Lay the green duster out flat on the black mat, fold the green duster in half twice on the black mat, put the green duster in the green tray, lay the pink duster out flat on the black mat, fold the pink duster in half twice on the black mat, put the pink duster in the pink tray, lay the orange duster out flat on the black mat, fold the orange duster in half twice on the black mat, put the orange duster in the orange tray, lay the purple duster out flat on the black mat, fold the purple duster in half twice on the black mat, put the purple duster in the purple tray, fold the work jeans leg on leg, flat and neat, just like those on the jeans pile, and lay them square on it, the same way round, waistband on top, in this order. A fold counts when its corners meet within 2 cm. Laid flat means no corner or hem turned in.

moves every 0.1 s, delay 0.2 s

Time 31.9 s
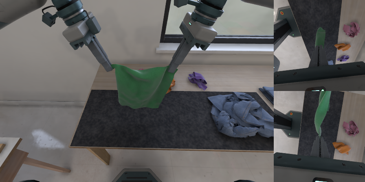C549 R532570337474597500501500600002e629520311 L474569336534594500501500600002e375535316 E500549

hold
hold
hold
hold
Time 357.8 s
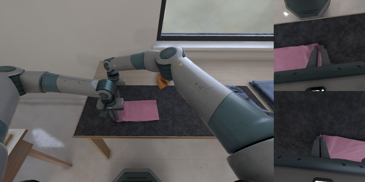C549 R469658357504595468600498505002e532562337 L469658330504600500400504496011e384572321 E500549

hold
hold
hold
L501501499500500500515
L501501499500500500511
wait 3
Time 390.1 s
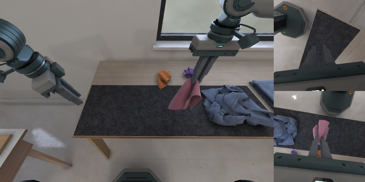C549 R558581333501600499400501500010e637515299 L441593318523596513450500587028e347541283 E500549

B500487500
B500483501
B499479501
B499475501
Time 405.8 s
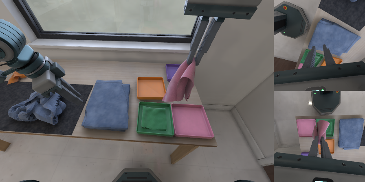C549 R542552324500600499403500523010e624494299 L441593318523596513450500587028e347541283 E500549

hold
hold
hold
hold
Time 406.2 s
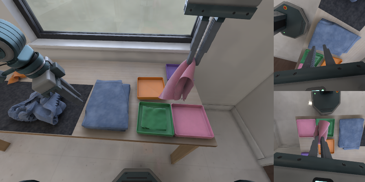C549 R542552324500600499403500523010e624494299 L441593318523596513450500587028e347541283 E500549

hold
hold
hold
hold
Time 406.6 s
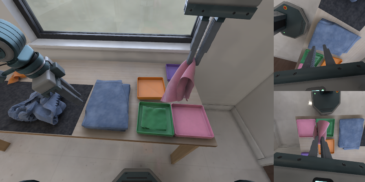C549 R542552324500600499403500523010e624494299 L441593318523596513450500587028e347541283 E500549

hold
hold
hold
hold
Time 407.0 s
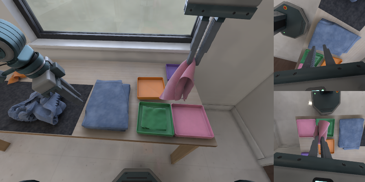C549 R542552324500600499403500523010e624494299 L441593318523596513450500587028e347541283 E500549

B500502500
B500505500
B500509500
B500514500
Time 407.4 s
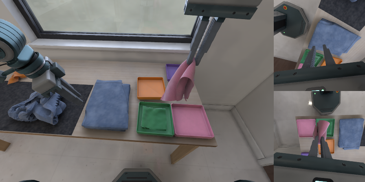C549 R542552324500600499403500523010e623494299 L441593318523597513450500587028e346541283 E500549

R499499498 B500518500
B501522499
B501526499
B500530500
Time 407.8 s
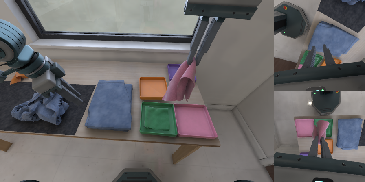C549 R542552324500600499403500523010e622494299 L441593318523597513450500587028e345541283 E500549

B500534500
R499499498 B501537499
R499499499 B501541499
B500544500
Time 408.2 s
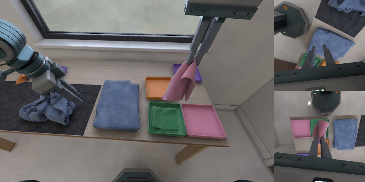C549 R542552323500600499403500523010e621494299 L441593318522597513450500587028e344541283 E500549

B500548499
B501551499
B501554499
B501557500
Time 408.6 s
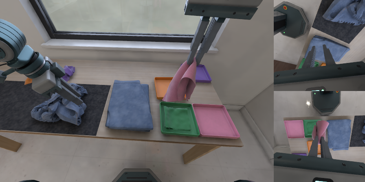C549 R542552324500600499403500523010e620494299 L441593318523597513450500587028e343541283 E500549

B501559499
B501562499
B501564499
B501567499
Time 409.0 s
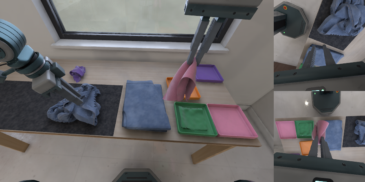C549 R542552324500600499403500523010e620494299 L441593318523597513450500587028e343541283 E500549

B501568499
B501570499
B501572499
B501573499
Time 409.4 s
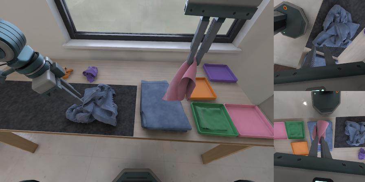C549 R542552324500600499403500523010e620494299 L441593318523596513450500587028e343541283 E500549

B501574499
B501575499
B502576499
B502576499
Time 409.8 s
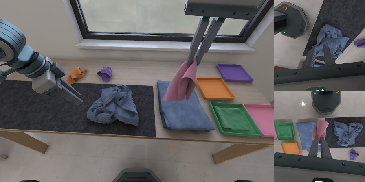C549 R542552324500600499403500523010e620494299 L441593318523597513450500587028e342541283 E500549

B501576499
B501576498
B501576498
B501576499
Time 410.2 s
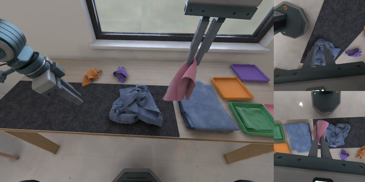C549 R542552324500600499403500523010e620494299 L441593318523596513450500587028e343541283 E500549

B501575499
B501573499
B501572499
B501571499
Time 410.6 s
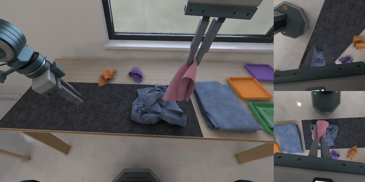C549 R542552324500600499403500523010e620494299 L441593318523596513450500587028e343541283 E500549

B501570499
B501568499
B501566499
B501563499
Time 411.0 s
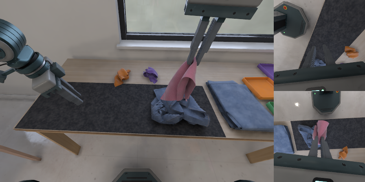C549 R542552324500600499403500523010e620494299 L441593318523596513450500587028e343541283 E500549

B501561499
B501558499
B501556499
B501553499
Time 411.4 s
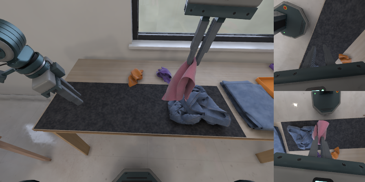C549 R542552324500600499403500523010e621494299 L441593318523596513450500587028e344541283 E500549

B501550499
B501546500
B500543500
B500539499
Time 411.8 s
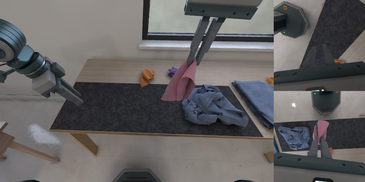C549 R542552324500600499403500523010e622494299 L441593318523596513450500587028e345541283 E500549

B501536499
B501532500
B500528500
B500524499
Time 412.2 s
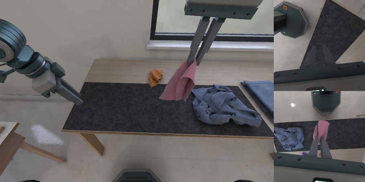C549 R542552324500600499403500523010e623494299 L441593318523596513450500587028e345541283 E500549

B500520499
B500516500
B500512500
B501508500
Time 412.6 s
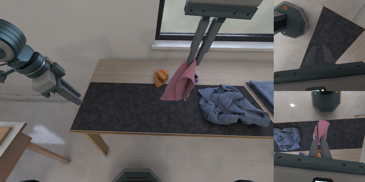C549 R542552324500600499403500523010e624494299 L441593318523596513450500587028e346541283 E500549

B500504500
hold
hold
hold
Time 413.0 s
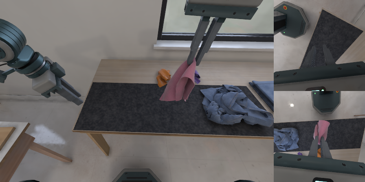C549 R542552324500600499403500523010e624494299 L441593318523596513450500587028e347541283 E500549

hold
hold
hold
hold
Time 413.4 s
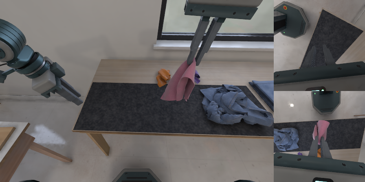C549 R542552324500600499403500523010e624494299 L441593318523596513450500587028e346541283 E500549

hold
hold
R498499499 L503499501501503497522
R494499500 L506499503502506494500
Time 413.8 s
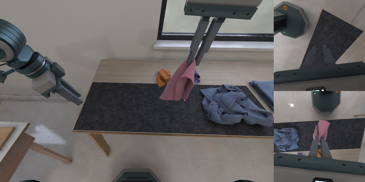C549 R542552324500600499403500523010e624494299 L441593318523596513450500587028e347541283 E500549

R490500501 L509499505503510490500
R487500502 L511499507503513487500
R486500504500499500500 L514499508504515485500
R486500505 L517499508504516484500
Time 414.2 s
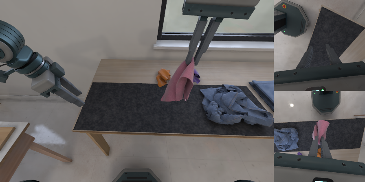C549 R540552324500600499403500523010e621493300 L443593319530594513456501590050e344544280 E500549

R486500506 L519500507505517484500
R486500506 L520501506504517484500
R486499506 L521501505505516484500
R486499506501499500500 L522501503504516484500
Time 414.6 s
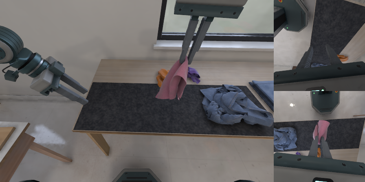C549 R535552326500600499403500522010e617493304 L448593322547587510473504596050e343548275 E500549

R486499505e485495507 L523501503504516484500
R485499505 L524501503504516484500
R486499505 L526501504504513482500
R486499504 L528501503503509480500
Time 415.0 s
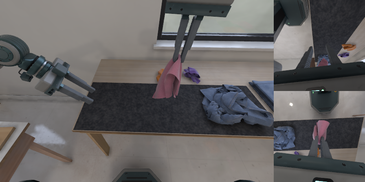C549 R530552328500600500402500522010e613491306 L455594323563578503492503600050e342553275 E500549

R487499504 L530502503502504479500
R487499504500499500500 L532502502501502478500e502520501
R488499504 L534502501500500477500
R488499504 L535503500499500477500
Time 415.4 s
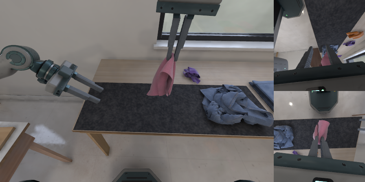C549 R526552330501600500402501521010e608490308 L463595325578563498502500600050e343559276 E500549

R487499504 L536504500499499476500
R487499504 L536504500499499477500
R489499504 L530503501500499481500
R492499502 L523502501500499486500
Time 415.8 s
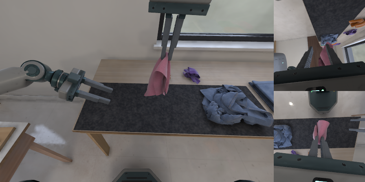C549 R522553331501600499402501521010e604490310 L474597325591541497503500600050e345569277 E500549

L514500501500499491500
R499499499501499501500
hold
R501499499500499500500
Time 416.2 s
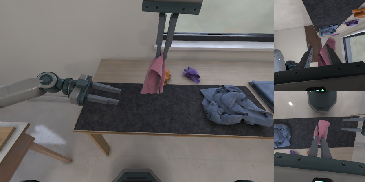C549 R519553332501600499402501521010e602490311 L481598326596527498502500600050e347576278 E500549

hold
hold
hold
hold
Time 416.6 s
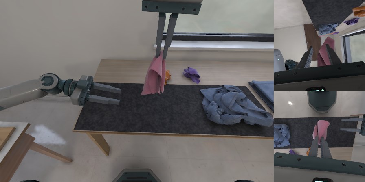C549 R519552332500600500402500520010e602490312 L481598326597526498502500600050e347577278 E500549

hold
hold
hold
hold
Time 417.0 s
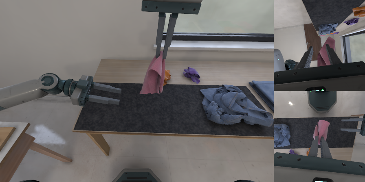C549 R519552332501600499402501520010e602490312 L481598326597526498502500600050e347577278 E500549

hold
hold
hold
hold
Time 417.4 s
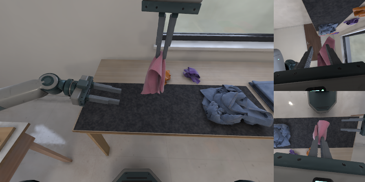C549 R519552332501600500402501520010e602490312 L481598326597526498502500600050e347577278 E500549

hold
hold
hold
hold
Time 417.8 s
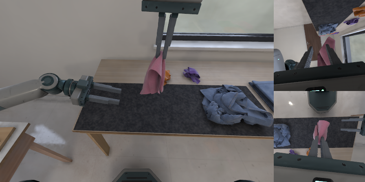C549 R519552332501600500402501520010e602490312 L481598326597526498502500600050e347577278 E500549

hold
hold
hold
hold
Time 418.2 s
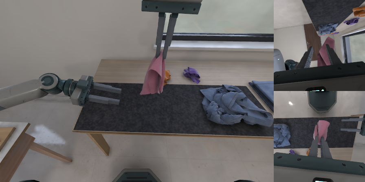C549 R519552332501600500402501520010e602490312 L481598326597526498502500600050e347576278 E500549

hold
hold
hold
hold
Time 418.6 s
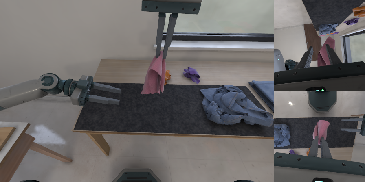C549 R519552332501600500402501520010e602490312 L481598326597526498502500600050e347577278 E500549

hold
hold
hold
hold
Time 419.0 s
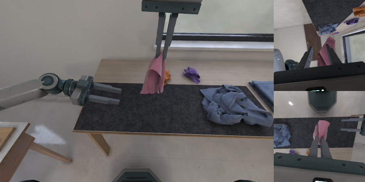C549 R519552332501600500402501520010e602490312 L481598326597526498502500600050e347577278 E500549

hold
hold
hold
hold
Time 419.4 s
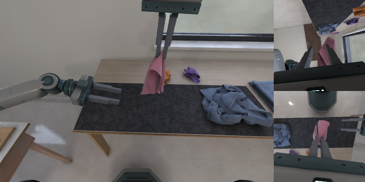C549 R519552332501600500402501520010e602490312 L481598326597526498502500600050e347577278 E500549

hold
R502500498500504500500
R502500498500509500500e500497496
R502500499500514500500 Le500498503
R502499499500517500500
R503499499500519500500
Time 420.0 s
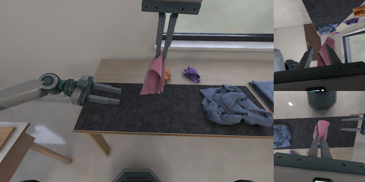C549 R519552332501600499403501525010e602489310 L481598326597526498502500600050e347576278 E500549

R503499499501520500500
R503499499501521500500e501491494
R503499498500521500500
R504499499500521501500
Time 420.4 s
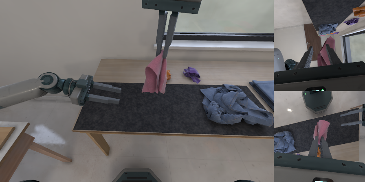C549 R519552333501600500410501544010e602486308 L481597326597526498502500600050e347575279 E500549

R504499499500521501500
R504499499500521500500
R503499499500521500500e498492493 L502499499
R503499498500521500500
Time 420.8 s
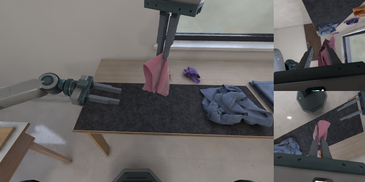C549 R520552333500600499423500564010e602484307 L481598326597526498502500600050e347575279 E500549

R503499498500521500500
R504499498501521500500
R504499499501521500500
R505499499500521500500
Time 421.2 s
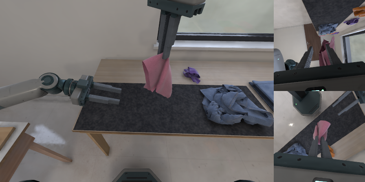C549 R521552333500600499440501580010e602481304 L481597326597526498502500600050e347575279 E500549

R505499499500521500500e499492493
R505499499500521500500
R504499499500521500500
R504500499500521500500
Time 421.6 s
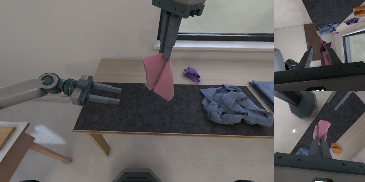C549 R522552333500600499460501591010e602479301 L481597326597526498502500600050e347575279 E500549

R504499499500521500500
R503499499501521500500
R503499499501521500500e497492492
R503499498500518500500
